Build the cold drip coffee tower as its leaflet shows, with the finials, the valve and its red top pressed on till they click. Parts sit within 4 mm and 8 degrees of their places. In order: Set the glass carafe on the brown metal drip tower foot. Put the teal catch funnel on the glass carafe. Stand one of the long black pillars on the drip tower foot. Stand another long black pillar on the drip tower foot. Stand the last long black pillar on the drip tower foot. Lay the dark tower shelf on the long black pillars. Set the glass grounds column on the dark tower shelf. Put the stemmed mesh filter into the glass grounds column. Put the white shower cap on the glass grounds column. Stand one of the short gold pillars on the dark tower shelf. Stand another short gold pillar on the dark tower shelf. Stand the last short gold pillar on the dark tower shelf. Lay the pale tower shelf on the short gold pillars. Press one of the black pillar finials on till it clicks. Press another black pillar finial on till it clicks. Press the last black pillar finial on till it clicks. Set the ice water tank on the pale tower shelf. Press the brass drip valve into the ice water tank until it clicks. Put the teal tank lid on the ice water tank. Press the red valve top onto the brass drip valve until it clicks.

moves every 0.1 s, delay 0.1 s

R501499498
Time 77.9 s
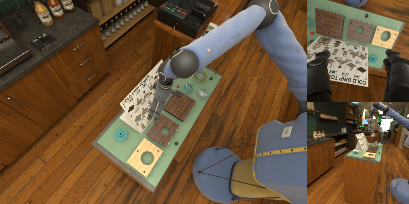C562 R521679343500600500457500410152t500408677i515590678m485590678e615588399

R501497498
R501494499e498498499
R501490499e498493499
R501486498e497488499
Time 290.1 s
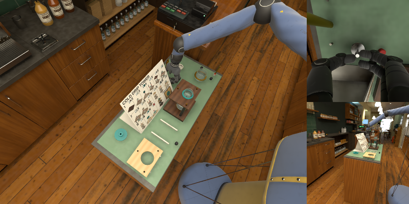C562 R553752435500600500582500442006t500483659i515513661m485511660e641601428

Rt500501499i500498499m500500499
Rt500503498i500497498m500500499
Rt500504498i500496498m500500499
hold
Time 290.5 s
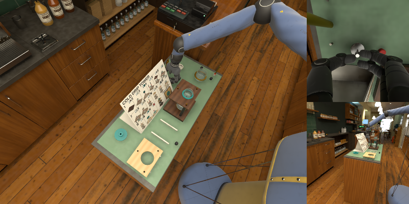C562 R553752435500600500582500442005t500484659i515513661m485509659e641601428

Rt500504498i500495498m500498499
hold
R500497499
R500491499
R500484498
R501481498
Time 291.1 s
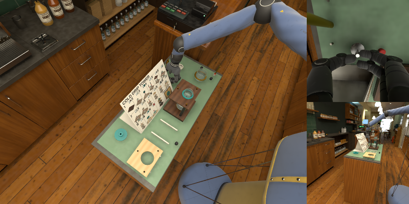C562 R553750435500600500582500443004t500484659i515513661m485508658e641600428

R501483499
R500488499
hold
hold
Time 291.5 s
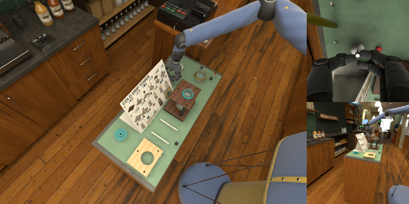C562 R553744435500600500582501443003t500484659i515513661m485508658e643596429

hold
R501488498e498494500
R501475498
R500462499
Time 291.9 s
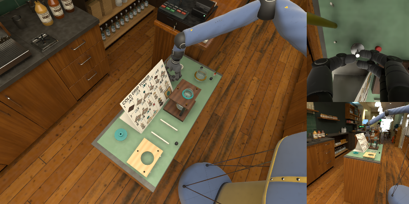C562 R553743435500600500582500442003t500484659i515513661m485508658e643595429

R500454498
R500447497
R501447496e505473500
R503447490e507472500
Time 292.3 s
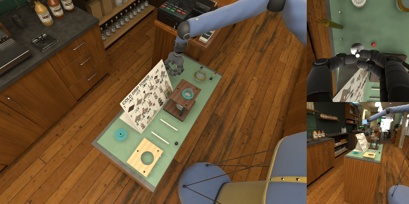C562 R553724435499600501582501442003t500484659i515513661m485508658e649585431

R506449482500499499500e509475500
R510457472500495499500e510479500
R513465462499492499500
R515475455499491499500
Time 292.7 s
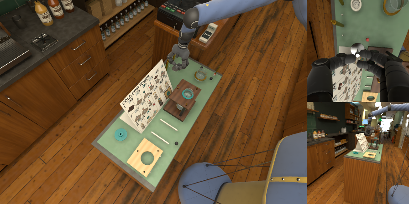C562 R555702428499600501584501445003t500484659i515513661m485508658e655572431

R517483451499490499500
R518489450498491499500e505493500
R518491448498491499500
R517491448499491499500
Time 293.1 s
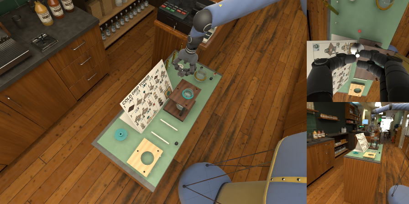C562 R562694407499600500590501457003t500484659i515513661m485508658e659567431

R517491448499491499500i500494497
R517493451498491499500
R515497457498492499500e494498498
R510505472
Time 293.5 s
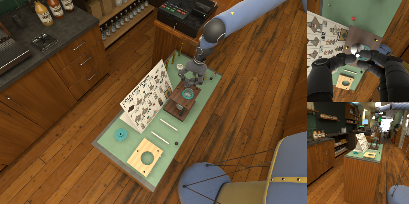C562 R569691385500600499595500470003t500484659i515513661m485508658e659565431

R505512486499498499500
R502510494
hold
hold
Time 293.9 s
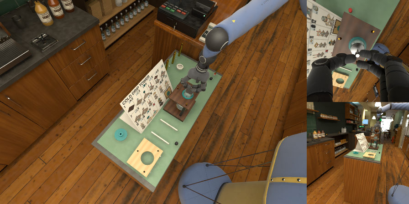C562 R571695378501600498597499474003t500484659i515513661m485508658e655566430

hold
hold
R500502499
R500505499
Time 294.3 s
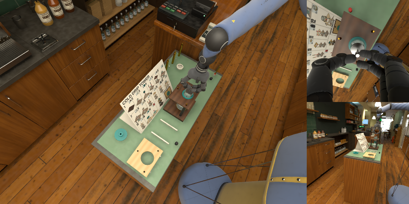C562 R571695378501600498597499475003t500484659i515513661m485508658e656566430

R500504499
hold
hold
hold
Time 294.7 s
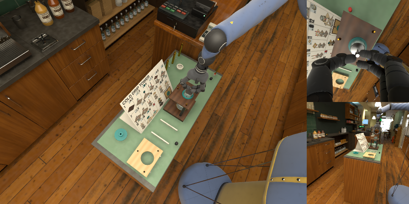C562 R571697378501600498597499475003t500484659i515513661m485508658e655568430

R500501498
R500503498
R500504499
R500504499
hold
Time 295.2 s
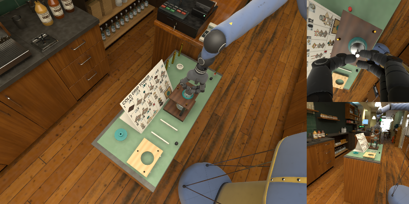C562 R571698378501600498597499475003t500484659i515513661m485508658e655569430

hold
hold
R501507499
R501515499
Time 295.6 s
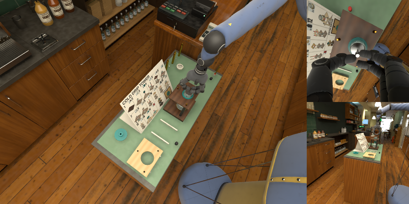C562 R571699378500600498597499475003t500484659i515513661m485508658e655569430

R501517499
R500514499
R500508498
hold
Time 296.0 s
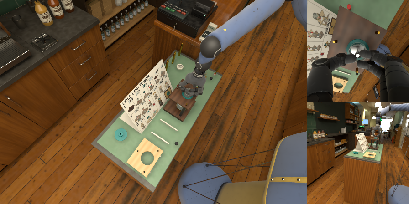C562 R571707378501600497597498475003t500484659i515513661m485508658e653574431

hold
hold
Rt500501499i500497498
R500497499t500500499i500499500
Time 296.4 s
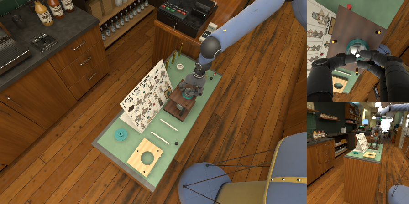C562 R571707378501600498597499475003t500484659i515513661m485508658e653574431

Rt500498500i500502500m500502500
Rt500497500i500503500m500503500
Rt500495500i500506500m500507500
Rt500494500i500508500m500512501
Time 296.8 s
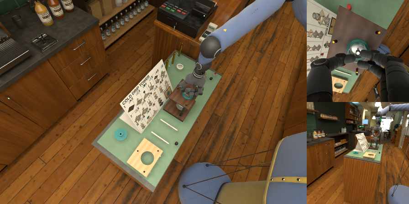C562 R571707378501600498597499475008t500482659i515514661m485510658e653574431

hold
R500496498i500504499e501497500
R501489498i500503499m500503501e502493499
R501482498i500501500
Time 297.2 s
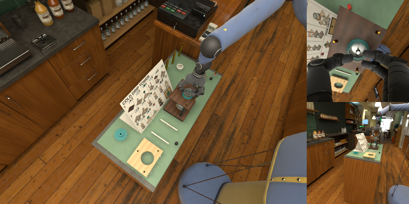C562 R571706378500600498597499475021t500477659i515521660m485520659e653573431

R501477498
R500476498m500501500
R500480498
R500486499
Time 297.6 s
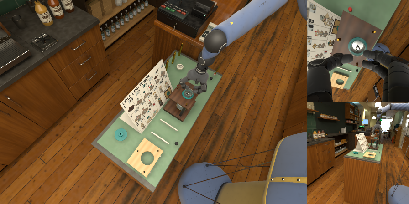C562 R571697378500600498597499474023t500476659i515522660m485521660e656568430

R500493499
hold
hold
Rt500499502i500501501m500501502
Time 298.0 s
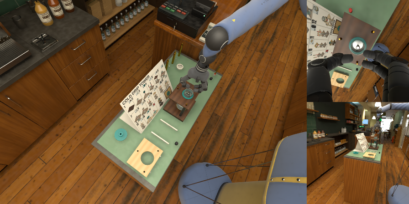C562 R571694378500600498597499475023t500476659i515522661m485522660e656567430

Rt500488511i500512510m500513511
Rt500464520i500536519m500537520
Rt500443517i500557517m500557517
Rt500450508i500554507m500554507
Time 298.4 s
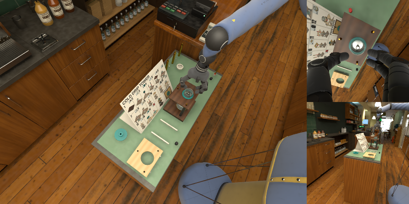C562 R571694378501600498597499475049t500464670i515535671m485535672e656567430

Rt500467499
Rt500484496i500515497m500515497
hold
hold
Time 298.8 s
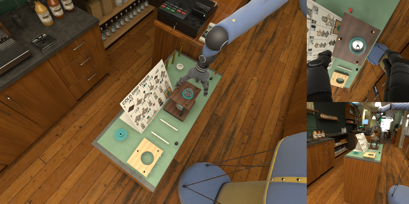C562 R571694378501600498597499475152t500410678i515589678m485589679e656567430

R501501507t500501500i500499500m500500499
R501504518501499500500t500505502i500496501m500497501e511503504
R502507530t500505500i500495500m500496500e516505505
R502509539500498501500m500496500e520507505
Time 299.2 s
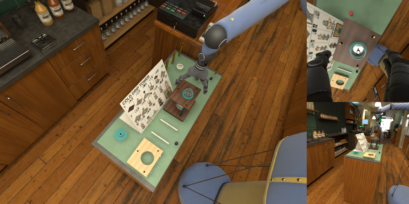C562 R572696384501600498597499475152t500412678i515587679m485588679e658567431

R501511544500497501500t500502499i500497499m500497499e520508505
R501511547t500506499i500493499m500494499e516509504
R502511547501498500500t500509500i500496500m500491500e515509504
R502511547502497501500t500510500i500493500e513508503
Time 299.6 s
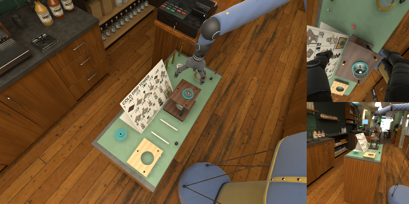C562 R573701405500600497598499479141t500418677i515580678m485581678e666570433

R502511547502498501500t500508500i500495500e511509503
R501511546501498501500t500506500i500491500m500492500e507508502
R502512547501498500500t500505500i500490500m500490500
R502512547502498500500t500506500m500489500
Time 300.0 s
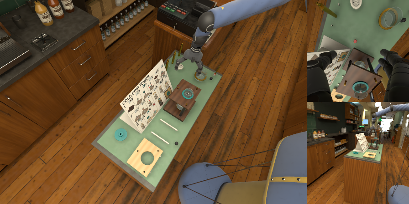C562 R574708427500600498598499483122t500428677i515572678m485573678e671573434

R501510546502497501500t500506500m500496500
R502511547501497501500t500506500i500492500m500493500e504520503
R502511547501498501500t500506500i500495500m500496500e499522502
R502514546502498501500t500507500i500492500m500492500e492515500
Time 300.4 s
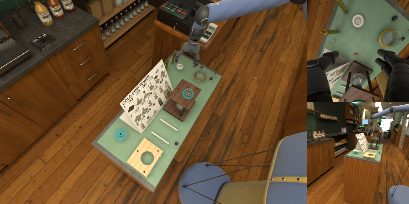C562 R576713449500600498599500487106t500435677i515564678m485564678e672578434

R501519543502497501500t500507500i500490500m500489500
R500523539t500507500i500489500m500489500
R501532533501498500500t500507500i500495500m500495500
R501539525t500497500i500499500m500500499
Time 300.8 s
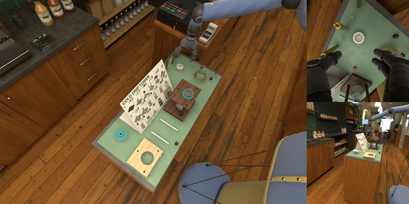C562 R576723468500600499600500490087t500443677i515553678m485553678e668584434

R501541515t500499500i500497500m500497500
R501538507i500498500m500498500
R500529501t500504499e493530497
R500520498t500504500
